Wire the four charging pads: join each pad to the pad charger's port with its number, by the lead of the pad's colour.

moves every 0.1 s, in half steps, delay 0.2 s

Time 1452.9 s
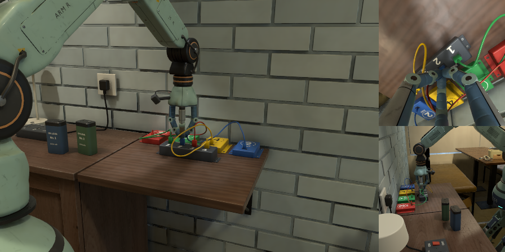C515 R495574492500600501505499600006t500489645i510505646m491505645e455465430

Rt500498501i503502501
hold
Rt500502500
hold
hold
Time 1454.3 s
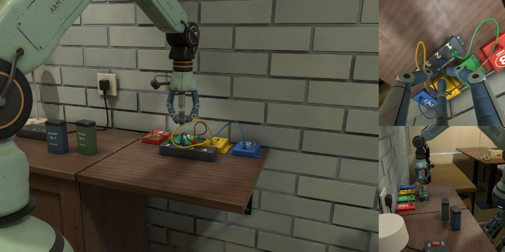C515 R495561492500600501505499600020t500482647i516509647m485509646e453459426

R500466503
R499470502
R500476500
R500488497
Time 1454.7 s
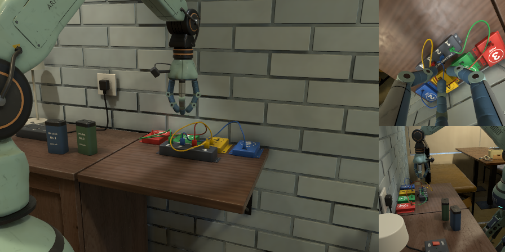C515 R495553493500600501505499600020t500482647i516509647m485509646e452457424

R500496500
hold
hold
hold
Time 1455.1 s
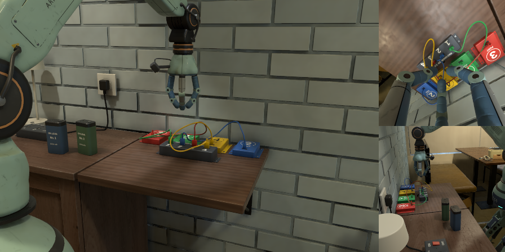C515 R495551492500600501505499600020t500482647i516509647m485509646e452457424

hold
R500498497t500498500i501500500m499501500
R497490488t500486500i511506500m488507500
R494480478t500475500i521512500m478513500
R487472466t500467500i530517500m470517500
R478470455500498500500t500463500i534520500m467519500
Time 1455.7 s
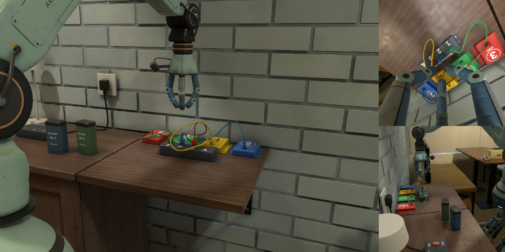C515 R495550491500600501505499600033t500475647i521512647m479512646e450454422

R474478447498492499500t500461500i535520500m465520500
R477486444497486500500i526515499
R475492442499482502500i516509499m484510499
R473494441499482502500t500493499i506504499m493504499
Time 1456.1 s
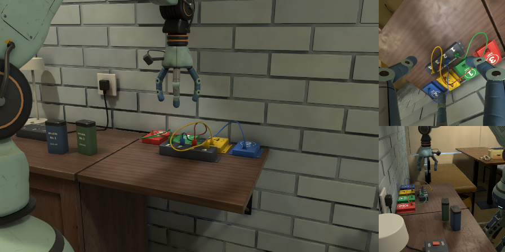C515 R490544480501600501500499600125t500428648i561535648m440535648e445446413

R475494440500484500500
R474494437500484500500t500498500
R473496438499486502500
R475496442497486500500t500501500
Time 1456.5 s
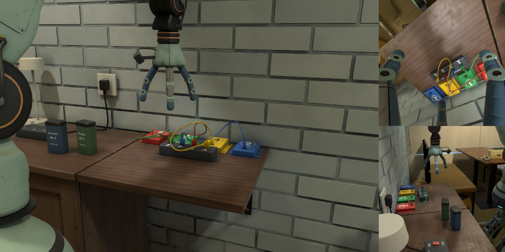C515 R484543467500600501487499599142t500417647i571541647m429541647e439439402

R481498459497490500500
R486498472499494502500
R493500485500496500500
R498500496
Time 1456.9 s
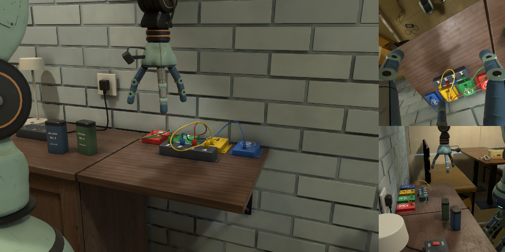C515 R479542456500600501479499598142t500418647i571541647m429541647e434436395

hold
hold
hold
hold
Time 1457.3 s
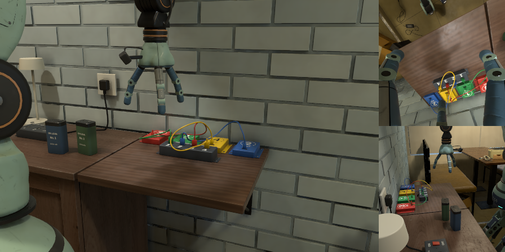C515 R479542455500600501477499597142t500418647i571541647m429541647e434435395

hold
hold
hold
hold
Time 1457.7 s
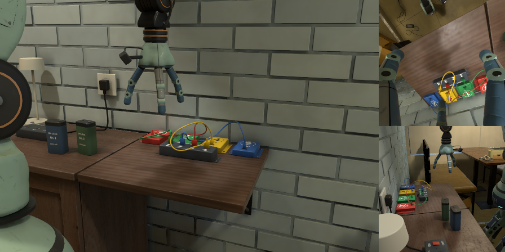C515 R479542455500600501477499597142t500418647i571541647m429541647e434436395

hold
hold
hold
